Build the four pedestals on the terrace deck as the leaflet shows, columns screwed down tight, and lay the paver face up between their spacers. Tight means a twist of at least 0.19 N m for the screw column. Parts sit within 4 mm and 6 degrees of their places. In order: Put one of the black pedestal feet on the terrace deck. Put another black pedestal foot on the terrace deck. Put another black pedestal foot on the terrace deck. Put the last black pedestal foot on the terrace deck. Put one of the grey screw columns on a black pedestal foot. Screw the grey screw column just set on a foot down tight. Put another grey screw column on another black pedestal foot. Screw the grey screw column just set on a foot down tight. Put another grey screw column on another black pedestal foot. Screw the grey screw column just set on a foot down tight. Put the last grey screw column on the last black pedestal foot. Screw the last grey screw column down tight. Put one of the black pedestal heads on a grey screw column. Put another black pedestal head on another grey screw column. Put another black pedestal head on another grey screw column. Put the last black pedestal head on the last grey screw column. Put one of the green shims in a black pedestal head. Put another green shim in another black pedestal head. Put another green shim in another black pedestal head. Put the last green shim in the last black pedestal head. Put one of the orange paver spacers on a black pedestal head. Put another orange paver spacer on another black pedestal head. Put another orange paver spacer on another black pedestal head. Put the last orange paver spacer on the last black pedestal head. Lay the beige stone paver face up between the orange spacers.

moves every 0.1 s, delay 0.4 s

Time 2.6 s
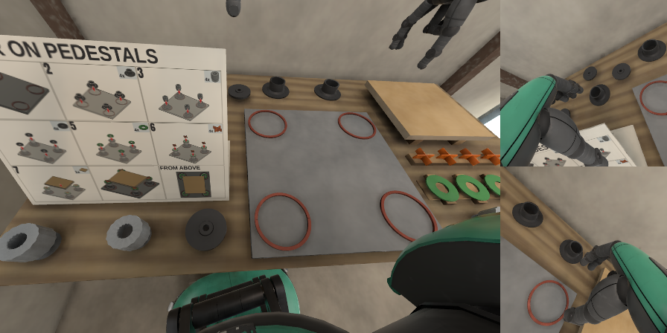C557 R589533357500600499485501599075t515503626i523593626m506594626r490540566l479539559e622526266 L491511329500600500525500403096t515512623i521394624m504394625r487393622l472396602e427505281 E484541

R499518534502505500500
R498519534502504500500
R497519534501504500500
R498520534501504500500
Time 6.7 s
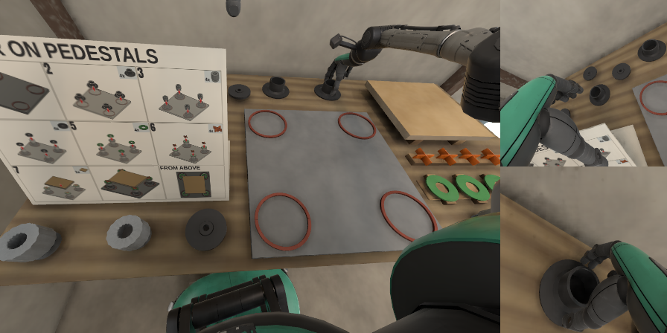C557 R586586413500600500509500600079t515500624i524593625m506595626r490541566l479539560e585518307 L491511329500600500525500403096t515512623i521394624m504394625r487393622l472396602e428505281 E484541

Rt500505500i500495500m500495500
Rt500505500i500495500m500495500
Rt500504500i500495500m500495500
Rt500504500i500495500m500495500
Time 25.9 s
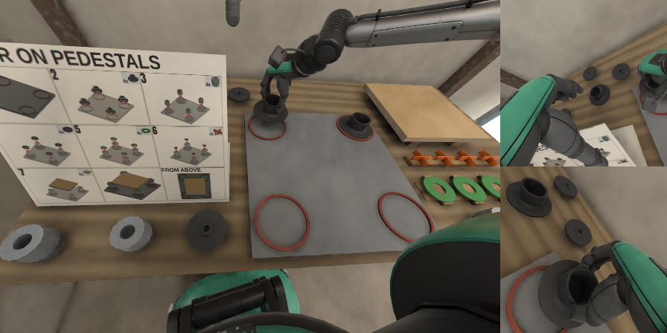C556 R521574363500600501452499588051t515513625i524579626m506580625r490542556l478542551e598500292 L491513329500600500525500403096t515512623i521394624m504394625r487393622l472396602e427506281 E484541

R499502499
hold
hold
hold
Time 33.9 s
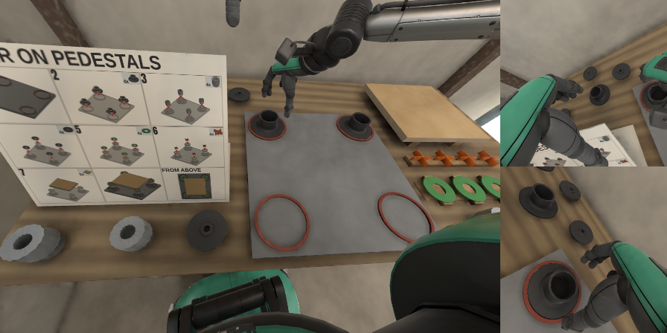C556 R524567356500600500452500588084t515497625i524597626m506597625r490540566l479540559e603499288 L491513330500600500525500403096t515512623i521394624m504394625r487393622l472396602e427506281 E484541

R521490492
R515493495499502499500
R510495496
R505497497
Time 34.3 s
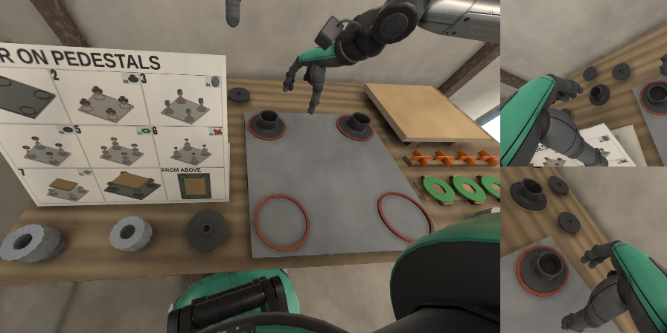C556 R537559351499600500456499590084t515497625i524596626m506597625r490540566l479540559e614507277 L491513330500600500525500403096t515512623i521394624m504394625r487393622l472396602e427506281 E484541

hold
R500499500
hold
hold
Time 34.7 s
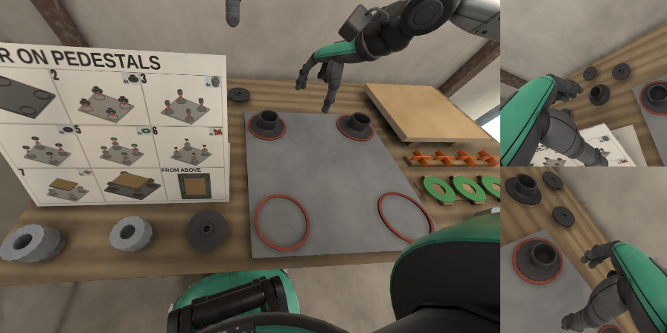C556 R542556348499600500458500591084t515497625i524596626m506597625r490540566l479540559e618514272 L491513330500600500525500403096t515512623i521394624m504394625r487393622l472396602e427506281 E484541

hold
L500499500
R500495499501500500500e500495499 L500495499e501498499
R499489499e500484497 L500489498e503493498
R500482498e499471495 L501482497501500500500e503486495
R500478498e498462494 L501479497e504482494
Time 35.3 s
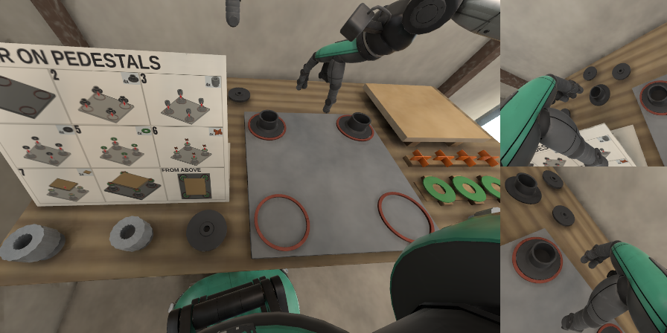C556 R543556348500600500458500591084t515497625i524596626m506597625r490540566l479540559e618514272 L491513330500600500525500403096t515512623i521394624m504394625r487393622l472396602e427506281 E484541

R500473499501500500500e497458494 L500474498e506480494
R501471500e496458494 L500471500e508480494
R500474500e496461495 L500474500e507481494
R500478500e496464496 L500479500e505482494
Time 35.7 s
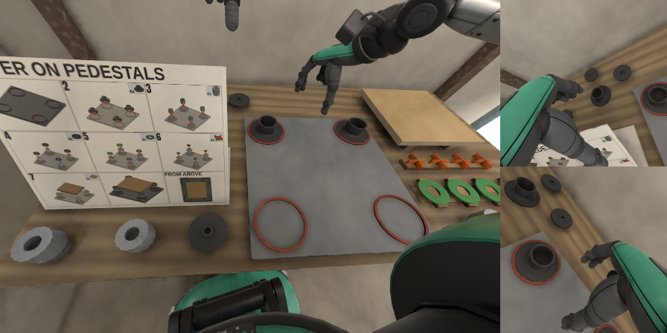C555 R542556350500600500458500591084t515497625i524596626m506597625r490540566l479540559e617513273 L490513331500600500525500403096t515512623i521394624m504394625r487393622l472396602e427508282 E484541

R500480499e496466496 L499480500e503482494
R500481500e496468496 L499481500e503483494
R500482500e497472497 L500482500e504484495
R500481500e497472498 L500481501e504483495
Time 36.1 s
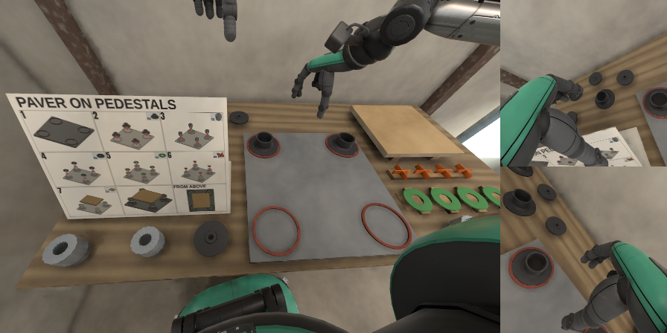C552 R540556356500600501457499590084t515497625i524596626m506597625r490540566l479540559e614507276 L489513336500600501526501403096t515512623i521394624m504394625r487393622l472396602e429511285 E484541

R500478500e496469497 L500478501e505482495
R500479500e496470498 L500480500e505483495
R500480500e496471498 L500480500e504483495
R500479500e496471498 L500479500e505482495
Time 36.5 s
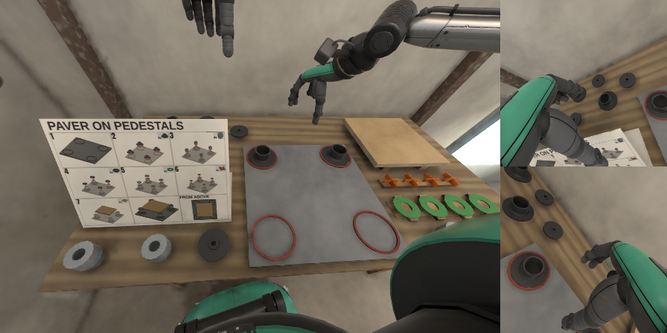C549 R539559360500600501457499590084t515497625i524596626m506597625r490540566l479540559e611504279 L487515340500600500526500403096t515512623i521394624m504394625r487393622l472396602e429514287 E484541

R500479500e496472498 L500479500e505482496
R500481500499500500500e496474499 L500481501e505484496
R500482500e496476500 L499482501e506486497
R499483501e497476500 L500484501e506488497
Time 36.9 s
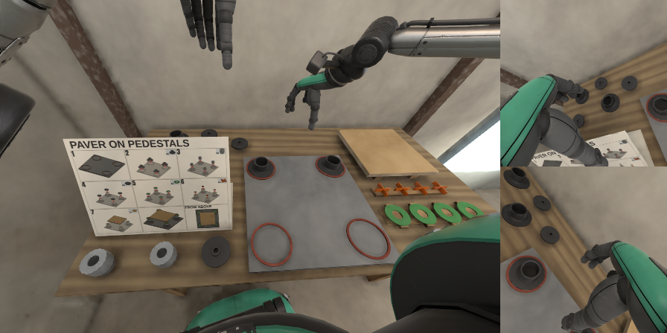C547 R537560364500600501457499590084t515497625i524596626m506597625r490540566l479540559e608502283 L486517345500600501526501403096t515512623i521394624m504394625r487393622l472396602e430517288 E484541

R499488501e497477500 L500488501e504490497
R500494500 L499494501500500500500
hold
hold
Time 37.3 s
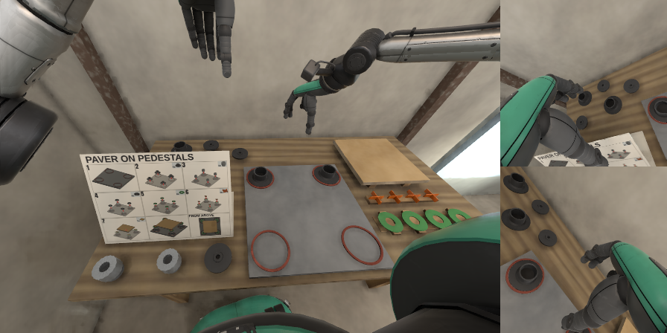C545 R537562368500600500457500590084t515497625i524596626m506597625r490540566l479540559e606500286 L485519349500600500526501403096t515512623i521394624m504394625r487393622l472396602e431520290 E484541

R500498501
hold
hold
B500500496
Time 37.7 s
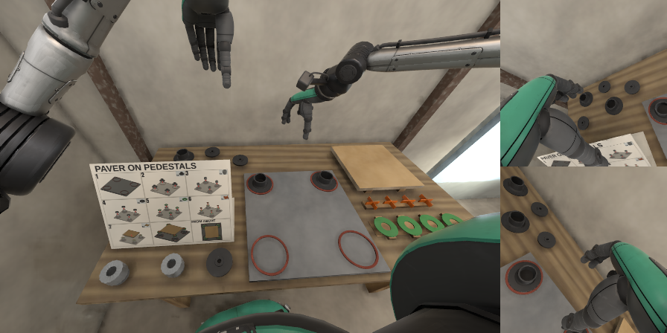C544 R536565370500600500457500590084t515497625i524596626m506597625r490540566l479540559e604500288 L485522351500600500526500403096t515512623i521394624m504394625r487393622l472396602e432524291 E484541

B499502485
B499504469
B498505453
B498506442
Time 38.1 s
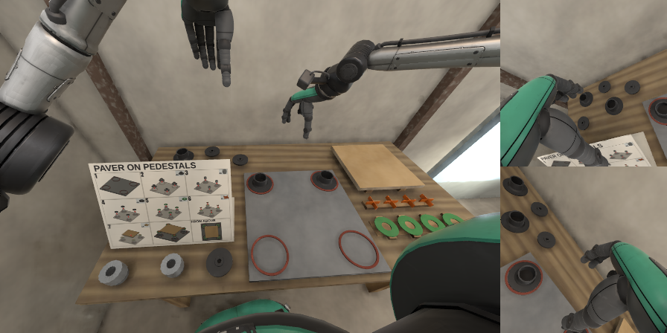C544 R536565370500600500457500590084t515497625i524596626m506597625r490540566l479540559e604500287 L485521351500600500526500403096t515512623i521394624m504394625r487393622l472396602e432523291 E484541

B498507434
L501499499 B498507431
B498507433
B498507439
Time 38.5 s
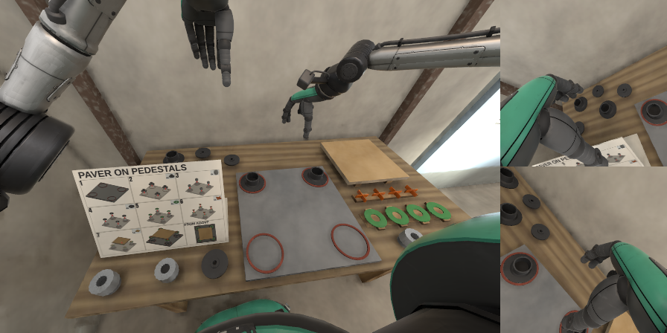C544 R536565369500600500457500590084t515497625i524596626m506597625r490540566l479540559e605500287 L485521351500600500526500403096t515512623i521394624m504394625r487393622l472396602e432523291 E484541

B498505449
B498503464
B499502481
hold
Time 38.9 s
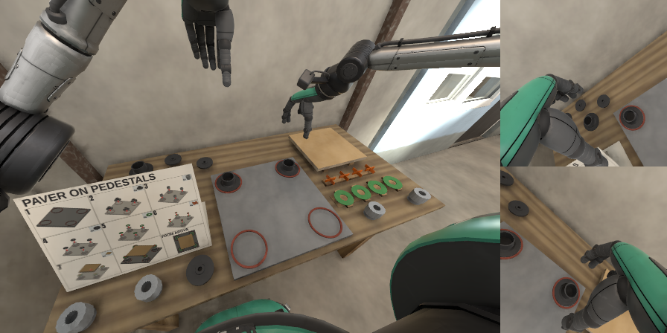C544 R536565370500600500457500590084t515497625i524596626m506597625r490540566l479540559e604500287 L485521351500600500526500403096t515512623i521394624m504394625r487393622l472396602e432523291 E484541

B500500498
B500500497
B500501496
B500501495
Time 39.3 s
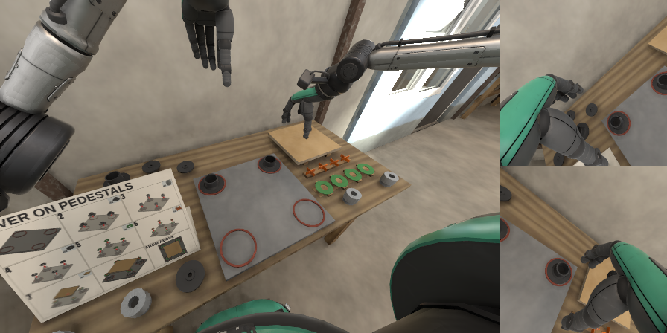C544 R536564370500600500457500590084t515497625i524596626m506597625r490540566l479540559e604500288 L485521351500600500526501403096t515512623i521394624m504394625r487393622l472396602e432523291 E484541

B500501493
B500501491
B499501490
B499501488
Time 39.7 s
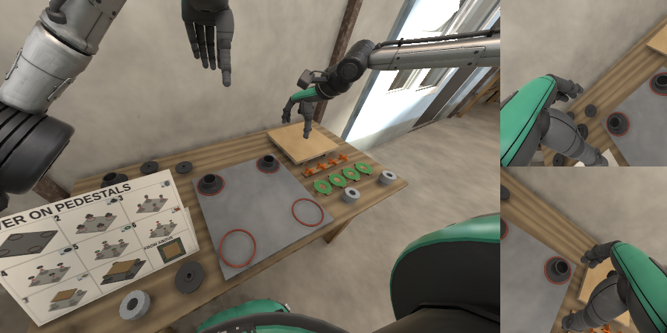C544 R536565369500600500457500590084t515497625i524596626m506597625r490540566l479540559e605500287 L485521351500600500526500403096t515512623i521394624m504394625r487393622l472396602e432523291 E484541

B500501487
B500501486
B499502485
B499502484
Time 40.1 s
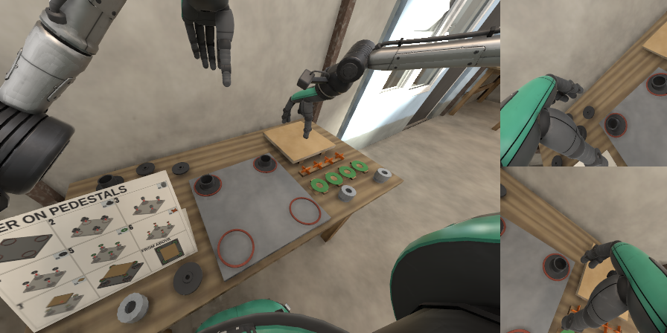C544 R536565370500600500457500590084t515497625i524596626m506597625r490540566l479540559e605500287 L485521351500600500526500403096t515512623i521394624m504394625r487393622l472396602e432523291 E484541

B499502484
B499501483
B500502483
B500502482
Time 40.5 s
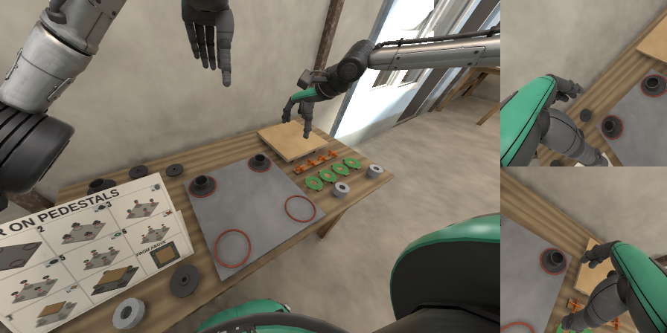C544 R536565369500600500457500590084t515497625i524596626m506597625r490540566l479540559e604500287 L485521351500600500526500403096t515512623i521394624m504394625r487393622l472396602e432523291 E484541

B499502482
B499502482
B499502482
B499502482
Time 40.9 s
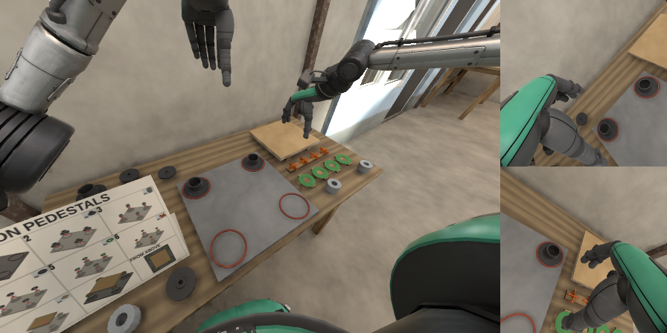C544 R536564370500600500457500590084t515497625i524596626m506597625r490540566l479540559e604500287 L485521351500600500526501403096t515512623i521394624m504394625r487393622l472396602e432523291 E484541

B500502483
B500502483
B499501484
B499501485
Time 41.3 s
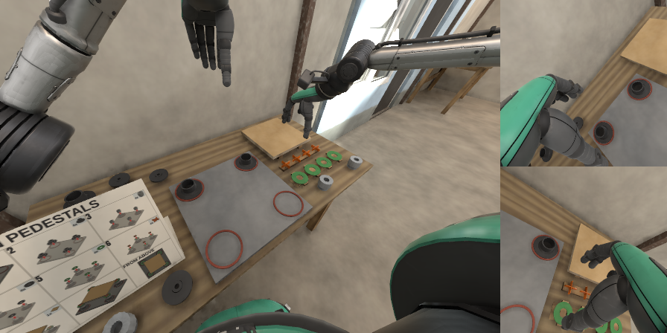C544 R536564370500600500457500590084t515497625i524596626m506597625r490540566l479540559e605500287 L485521351500600500526500403096t515512623i521394624m504394625r487393622l472396602e432523291 E484541

B500501486
B500502486
B499502487
B499501489
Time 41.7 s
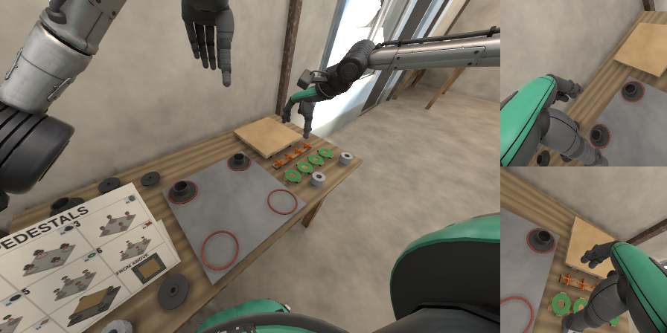C544 R536565369500600500457500590084t515497625i524596626m506597625r490540566l479540559e605500287 L485521351500600500526500403096t515512623i521394624m504394625r487393622l472396602e432523291 E484541

B500501490
B500501491
B500501493
B500500495
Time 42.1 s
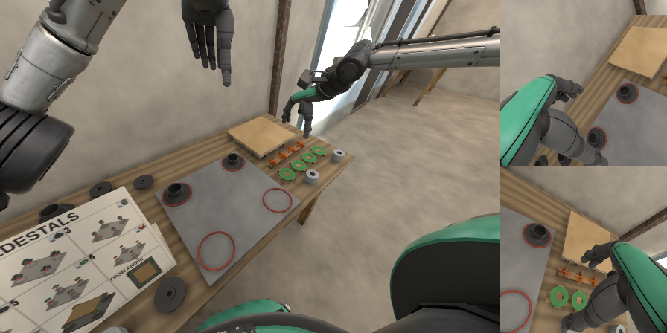C544 R536565370500600500457500590084t515497625i524596626m506597625r490540566l479540559e604500287 L485521351500600500526500403096t515512623i521394624m504394625r487393622l472396602e432523291 E484541

B500500496
B499500497
hold
hold
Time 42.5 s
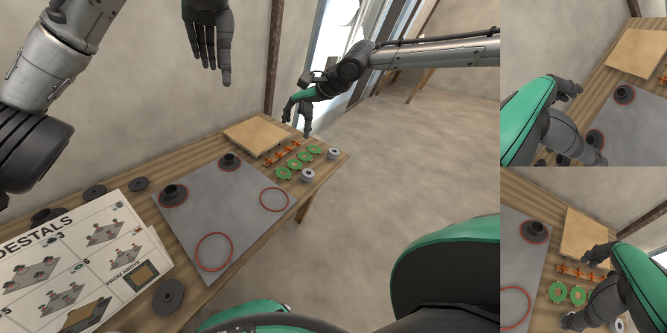C544 R536564370500600500457500590084t515497625i524596626m506597625r490540566l479540559e604500287 L485521351500600500526500403096t515512623i521394624m504394625r487393622l472396602e432523291 E484541

hold
hold
hold
hold
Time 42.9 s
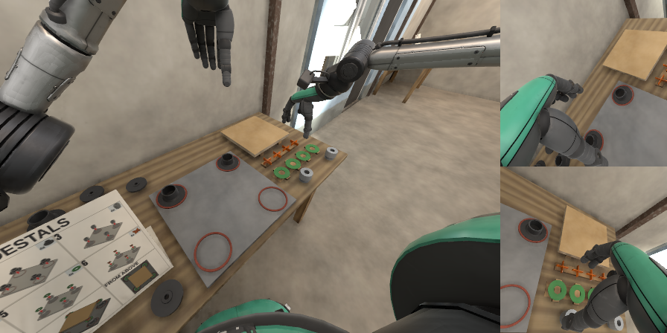C544 R536564370500600500457500590084t515497625i524596626m506597625r490540566l479540559e604500287 L485521351500600500526500403096t515512623i521394624m504394625r487393622l472396602e432523291 E484541

hold
hold
hold
hold
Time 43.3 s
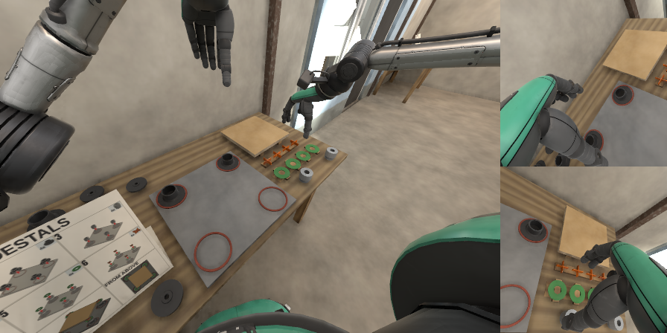C544 R536564370500600500457500590084t515497625i524596626m506597625r490540566l479540559e605500287 L485521351500600500526500403096t515512623i521394624m504394625r487393622l472396602e432523291 E484541

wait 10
Lr500502500
Li501500500m501500500r500520501l501508504
Li502500500r501552487l503537506
Li502500500m502500500r502562457l507561486
Lr502541447l506553460
Ll505526456
Lr501501488l501503474
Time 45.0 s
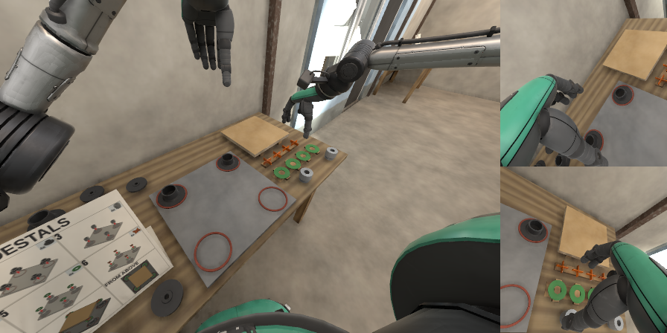C544 R536564370500600500457500590084t515497625i524596626m506597625r490540566l479540559e605500287 L485521351500600500526500403096t515512623i522394624m504394625r488407623l472401605e432523291 E484541

Lr500500498l500500492
Lr500500498l500500498 B500500499
Lr500500498l500500498 B499500491
Lr500500498 B497500476
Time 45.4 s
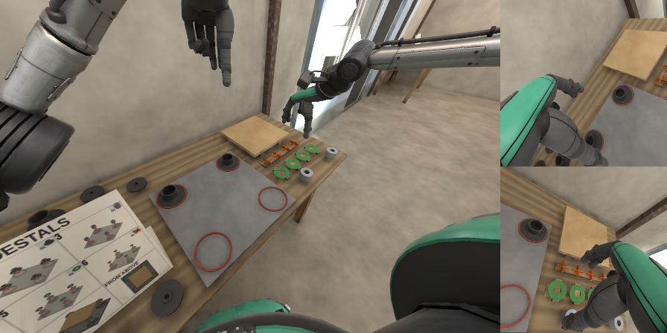C544 R536564370500600500457500590084t515497625i524596626m506597625r490540566l479540559e605500287 L485521351500600500526500403096t515512623i523394624m506394625r490460570l479462567e432523291 E484541

Lr500500498l500500498 B494500460
Ll500500498 B492500446
B491500437
B491500432
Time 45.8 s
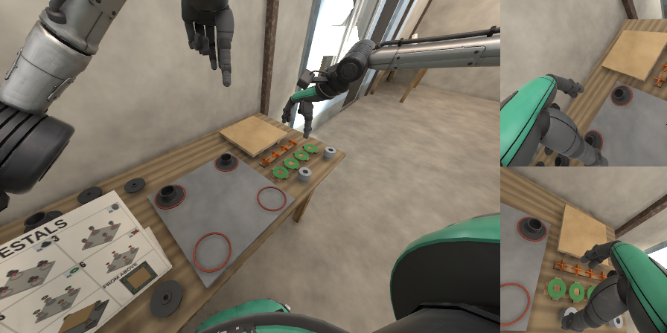C544 R536564369500600500457500590084t515497625i524596626m506597625r490540566l479540559e604500288 L485521351500600500526500403096t515512623i523394624m506394625r490460568l479461562e432523290 E484541

B491500433
B491501439
B492500449
B495500463
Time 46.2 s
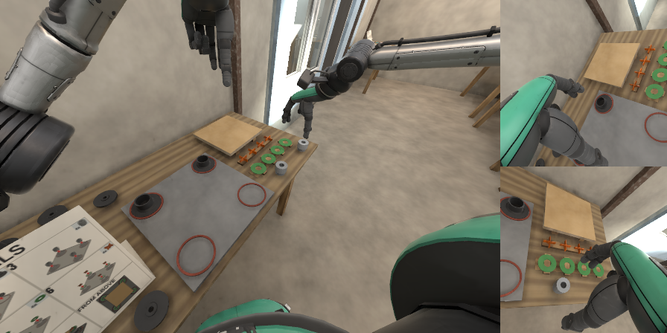C544 R536564370500600500457500590084t515497625i524596626m506597625r490540566l479540559e603500290 L485521351500600500526500403096t515512623i523394624m506394625r490460566l478461560e430523290 E484541

B498500480
B499501489
B498502483
B498504468
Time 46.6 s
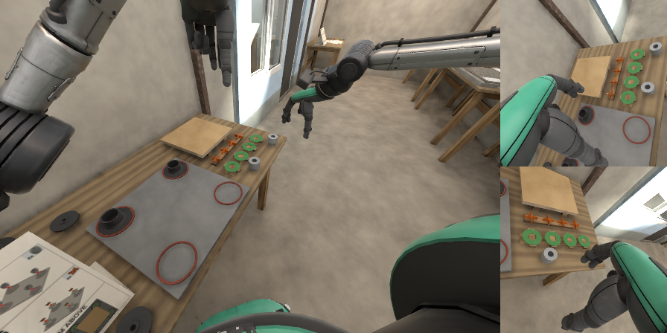C544 R536564370500600500457500590084t515497625i524596626m506597625r490540566l479540559e604500289 L485521351500600500526500403096t515512623i523394624m506394625r490460566l478461560e431523291 E484541

B497506454
B496508442
B495509434
B496509430
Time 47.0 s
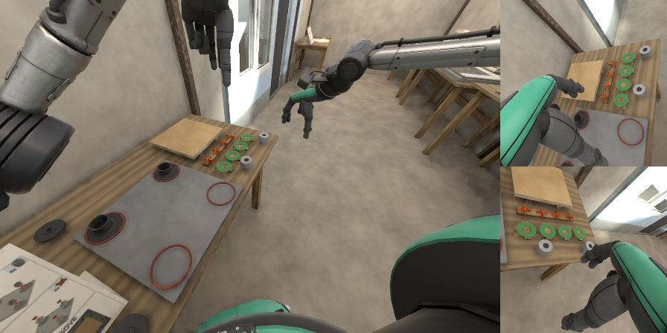C544 R536565369500600500457500590084t515497625i524596626m506597625r490540566l479540559e604500288 L485522351500600500526500403096t515512623i523394624m506394625r490460566l478461560e432523290 E484541

B496509430
B496509434
B496508444
B497506456
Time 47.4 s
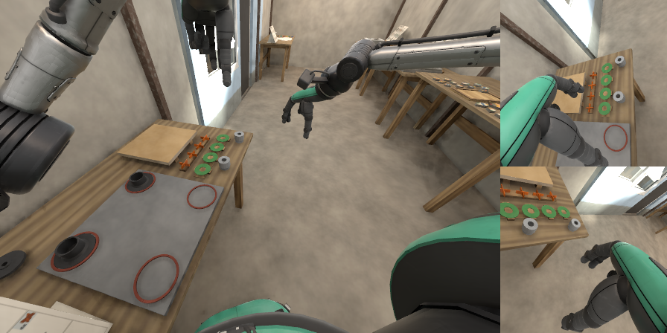C544 R536564370500600500457500590084t515497625i524596626m506597625r490540566l479540559e603500291 L485521351500600500526500403096t515512623i523394624m506394625r490460566l478461560e430523290 E484541

B498503471
B499501487
hold
hold
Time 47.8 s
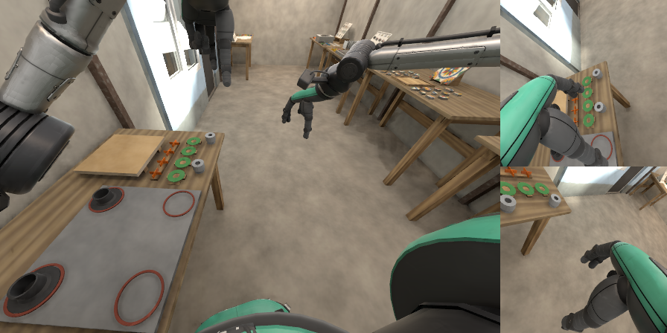C544 R536564370500600500457500590084t515497625i524596626m506597625r490540566l479540559e604500289 L485521351500600500526500403096t515512623i523394624m506394625r490460566l478461560e431523290 E484541

hold
hold
hold
hold
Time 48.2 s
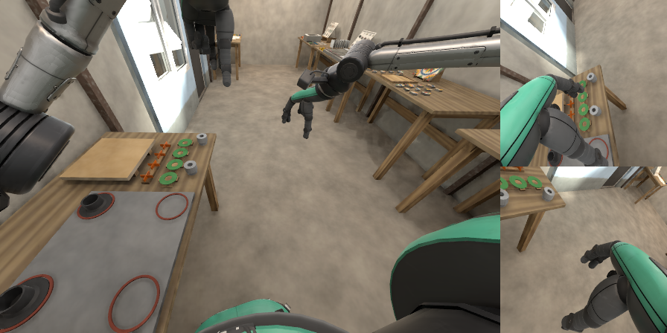C544 R536564369500600500457500590084t515497625i524596626m506597625r490540566l479540559e604500287 L485521351500600500526500403096t515512623i523394624m506394625r490460566l478461560e432523291 E484541

hold
E502500
E516502
E542504
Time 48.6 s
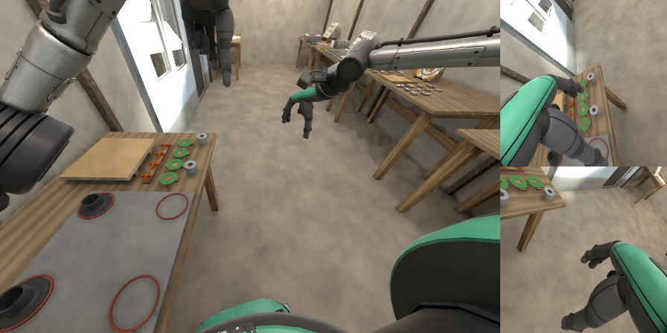C544 R536564370500600500457500590084t515497625i524596626m506597625r490540566l479540559e605500287 L485521351500600500526500403096t515512623i523394624m506394625r490460566l478461560e432523291 E484541

E575508
E607511
E631514
E646515
